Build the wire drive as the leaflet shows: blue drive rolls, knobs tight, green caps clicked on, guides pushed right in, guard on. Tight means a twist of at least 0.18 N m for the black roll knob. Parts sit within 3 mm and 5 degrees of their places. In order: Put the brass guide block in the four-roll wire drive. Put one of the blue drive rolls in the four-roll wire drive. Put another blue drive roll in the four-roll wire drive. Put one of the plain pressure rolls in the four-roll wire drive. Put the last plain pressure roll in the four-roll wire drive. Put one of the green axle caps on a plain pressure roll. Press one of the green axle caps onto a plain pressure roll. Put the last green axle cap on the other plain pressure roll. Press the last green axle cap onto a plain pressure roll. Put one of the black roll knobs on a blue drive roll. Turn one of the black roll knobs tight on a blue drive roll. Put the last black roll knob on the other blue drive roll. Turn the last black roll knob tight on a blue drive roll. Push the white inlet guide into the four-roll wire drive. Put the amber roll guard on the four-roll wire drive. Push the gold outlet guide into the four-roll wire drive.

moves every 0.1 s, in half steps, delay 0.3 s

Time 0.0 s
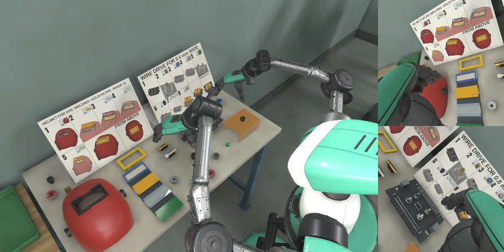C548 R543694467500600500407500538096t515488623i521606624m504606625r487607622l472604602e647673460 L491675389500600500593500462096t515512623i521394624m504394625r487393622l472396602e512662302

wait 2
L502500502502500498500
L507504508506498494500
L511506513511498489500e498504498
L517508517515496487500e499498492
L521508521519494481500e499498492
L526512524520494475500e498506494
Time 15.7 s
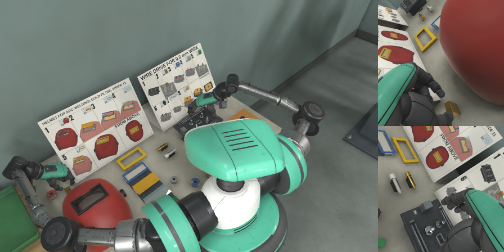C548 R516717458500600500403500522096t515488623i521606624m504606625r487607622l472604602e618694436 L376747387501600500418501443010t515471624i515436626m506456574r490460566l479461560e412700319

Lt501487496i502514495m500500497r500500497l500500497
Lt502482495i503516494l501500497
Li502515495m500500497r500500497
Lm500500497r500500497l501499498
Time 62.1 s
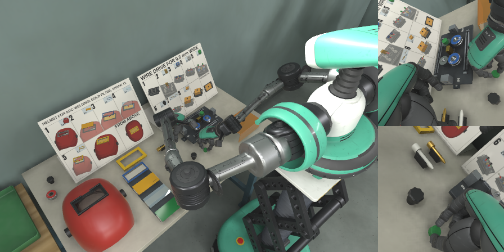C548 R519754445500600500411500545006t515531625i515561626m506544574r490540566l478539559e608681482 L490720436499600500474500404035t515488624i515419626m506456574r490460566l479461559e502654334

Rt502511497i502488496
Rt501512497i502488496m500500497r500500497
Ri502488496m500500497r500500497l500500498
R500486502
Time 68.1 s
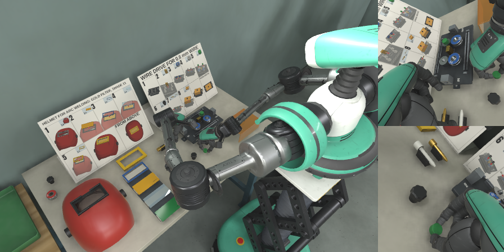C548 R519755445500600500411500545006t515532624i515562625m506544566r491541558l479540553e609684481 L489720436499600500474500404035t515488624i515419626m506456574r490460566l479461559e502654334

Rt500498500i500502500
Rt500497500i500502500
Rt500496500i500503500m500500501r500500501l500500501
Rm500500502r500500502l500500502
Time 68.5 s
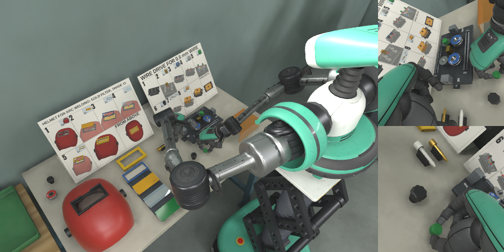C548 R519755445500600500411500545009t515530624i516564625m506544568r491540559l479539554e609684481 L489720436499600500474500404035t515488624i515419626m506456574r490460566l479461559e502654334

Ri499503500m500499503
Rt500499500m500499503r499500502l500500502
Rm500500502r499500502
Ri500501500m500500502r500500502l500500502
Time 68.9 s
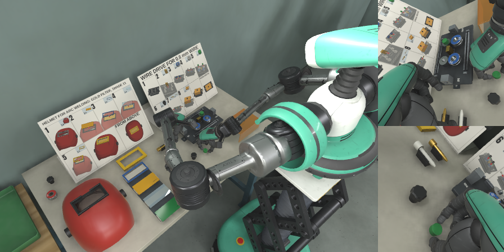C548 R519755445500600500411500545014t514526624i516567625m506544569r491540561l479539555e609684481 L489720436499600500474500404035t515488624i515419626m506456574r490460566l479461559e502654334

Rr500500502
Rr500500502l501500502
hold
R498498496
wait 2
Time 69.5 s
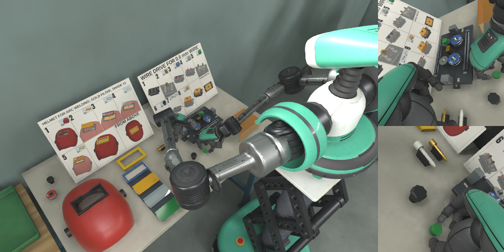C548 R519755445500600500411500545016t514525624i515569625m506543573r490540564l479539558e609684481 L489720436499600500474500404035t515488624i515419626m506456574r490460566l479461559e502654334

Rt501499500m500500501r500500501
Rl500500501
hold
Rt500505500i500496500m500501501r500500501
Rt500511500i501490500
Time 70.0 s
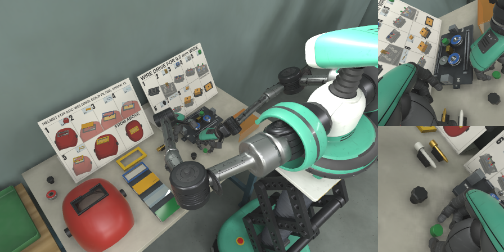C548 R519755444500600500411500545016t515525624i515569625m506543573r490540565l479539559e609684480 L489720436499600500474500404035t515488624i515419626m506456574r490460566l479461559e502654334

Rt500502500i500498500
Rt501506499i501494499m500500498r500500498l500501498
Rt501510497i501490497m500500497r500500497l501500497
Ri501489497m500500497r500500497l501500497
Rm500500497r500500497l501500497
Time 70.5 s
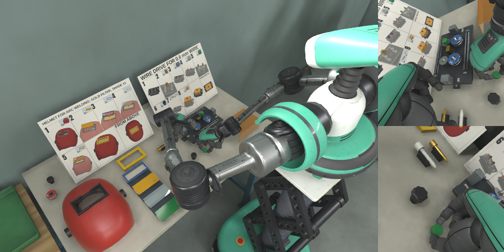C548 R519755444500600500411500545009t515530624i516564625m506544574r490540566l479539560e609684480 L489720436499600500474500404035t515488624i515419626m506456574r490460566l479461559e502654334

Rt500510497m500500497r500500497
Rm500500497r500500497l500500498
Rm500500497r500500497l500500498
Rt501508498i501492498m500500497l500500498
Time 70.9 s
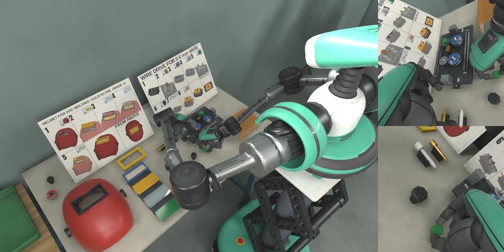C548 R519755444500600500411500545006t516532624i515562625m507544570r490540562l479539556e609684480 L489720436499600500474500404035t515488624i515419626m506456574r490460566l479461559e502654334

Rt501504499i501496499m500500497r500501498l500501498
Rt500503499i500497499l500501499
R500480500r499502500l500501500e496486506
R500448502m500500501e495472516
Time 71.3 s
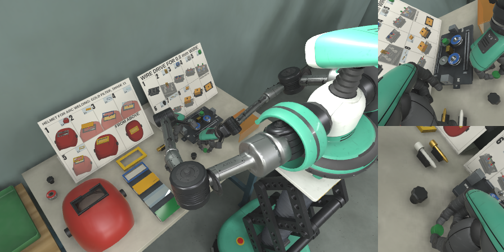C548 R519755444500600500411500545006t515532624i515562625m507544566r490540559l479539553e609684480 L489720436499600500474500404035t515488624i515419626m506456574r490460566l479461559e502654334

R491420519l500500501e498460524
R479406540i501495499e500454528
R462412567t501505499i501494499e498452524
R452438587t501506499m500500499l500501499e497462516
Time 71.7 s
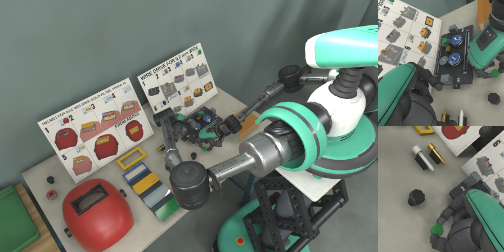C548 R519749444500600500411500545007t515531624i515563625m507544565r490542559l479541553e609680483 L489720436499600500474500404035t515488624i515419626m506456574r490460566l479461559e502654334

R445460602502500500500r500501499e495470508
R443470604t501507499i501493498r500501498e490476501
R452486585t500508498i501492497m500501498l501500499
R468508558t500509497i501490497
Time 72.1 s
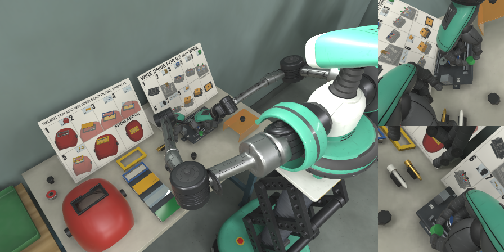C548 R511733459500600500411500545007t515532624i516562625m507544565r490542559l478541553e608671487 L489720436499600500474500404035t515488624i515419626m506456574r490460566l479461559e502654334

R486520529t500510497r500500499l500500499
R497514510t501510497
Rr500501499
hold
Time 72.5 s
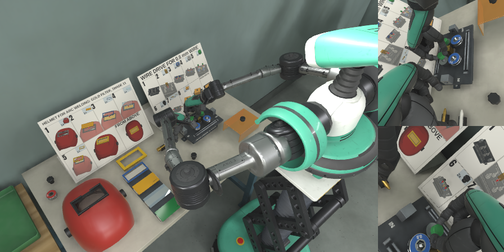C548 R503732474500600500410500545006t515532624i515562625m507545563r490543557l478541552e606671485 L489720436499600500474500404035t515488624i515419626m506456574r490460566l479461559e502654334

hold
R498502500
R498504500
R498506500
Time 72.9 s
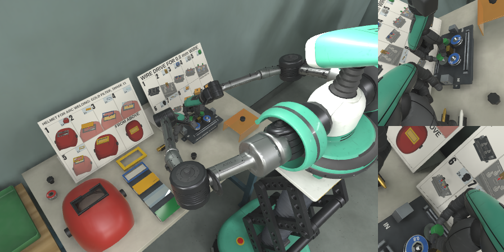C548 R502733475500600500410500545006t515532624i515562625m507545563r490543556l478541551e606671485 L489720436499600500474500404035t515488624i515419626m506456574r490460566l479461559e502654334

R500508500
R500510500
R500510500
R500510500
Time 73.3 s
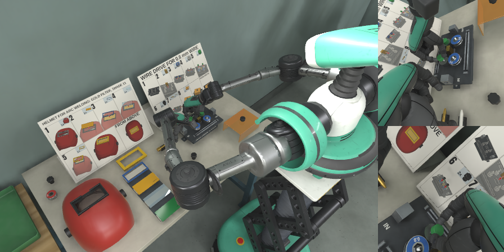C548 R502734475500600500411500545006t515532624i515562625m507545563r490543556l478541551e606671484 L489720436499600500474500404035t515488624i515419626m506456574r490460566l479461559e502654334

R500508500
R500506500
hold
hold
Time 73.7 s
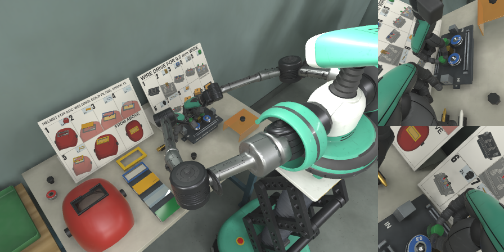C548 R502736475500600500411500545006t515532624i515562625m507545563r490543556l478541551e606672484 L490720436499600500474500404035t515488624i515419626m506456574r490460566l479461559e502654334

hold
Rt501505499i501495499
Rt500501500i500501500
R500500502t500499500
R500498502t500498500i500502500
R502492500t500498500i500502500
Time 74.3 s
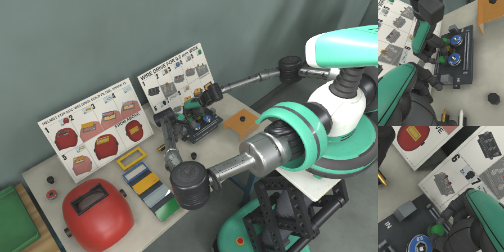C548 R502736475500600500411499545007t515532624i516562625m507545563r490543556l478541551e606673484 L490720436499600500474500404035t515488624i515419626m506456574r490460566l479461559e502654334

R502486500t500498500i500503500
R502478500t500497500i500503500m500500501r500499501l500500501
R500476500t500497500m500499505r500498503
R494482504i499502500m500498507r500497504l501498505
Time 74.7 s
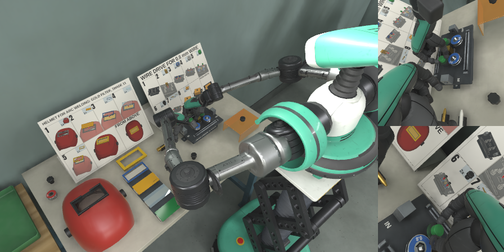C548 R502735475500600500411500545011t515529624i515565625m507545563r490543556l478541551e606672484 L489720436499600500474500404035t515488624i515419626m506456574r490460566l479461559e502654334

R487492511t500498500m499499507r500498506l501499503
R477498516i500501500m499498504l501498504
R475502518m500500502r500500504l501498503
R481506513m500500502r500500502l501499503
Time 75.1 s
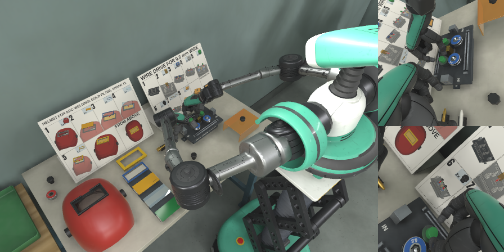C548 R501732476500600500411500545014t515526624i515568625m507543570r490540561l478540555e605671484 L490720436499600500474500404035t515488624i515419626m506456574r490460566l479461559e502654334

R491508509r500500502
R496512502m500501502r500500502
R500514500l500500501
R502518498
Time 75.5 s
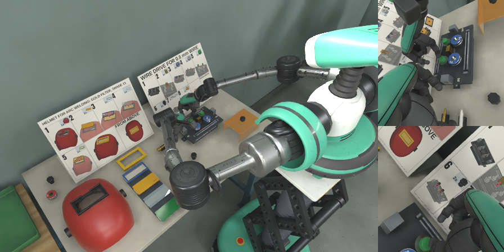C548 R497733479500600500410500545015t515525624i515569625m506543573r490540565l479539558e602671481 L489720436499600500474500404035t515488624i515419626m506456574r490460566l479461559e502654334

R502524500
R500526500
R500528502t502499501
hold
